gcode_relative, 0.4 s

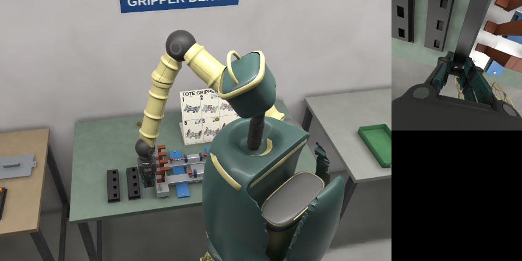R 551 74 117, 1 -1 -100, -54 -84 0, 24. Base. Camera -453 759 1568, 52 -51 -68, -69 -72 2

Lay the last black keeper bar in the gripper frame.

G91 G1 X-12.3 Y-18.6 Z-3.7 A0.0 B0.0 C0.0 S13.9
